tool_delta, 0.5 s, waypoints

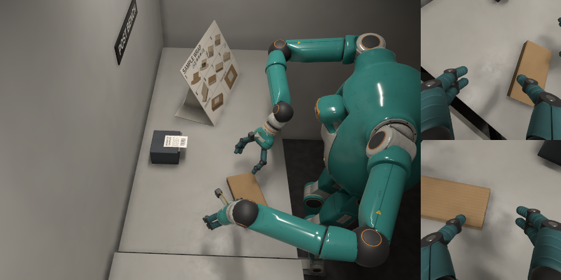R 149 1060 852, -48 84 -24, -50 -3 87, 90, tips 0 -54 146, 12 52 147, -12 53 147. L 47 1022 603, -24 83 50, 81 -11 57, 87, tips 0 56 146, 12 -49 147, -12 -49 147. Base. Camera 1141, 1 74 67, 100 -1 0

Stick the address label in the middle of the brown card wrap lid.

R503545515496508479501t500500500i500500500m500500500 L593449510503507458465t500485500i500522500m500522500 B500500500
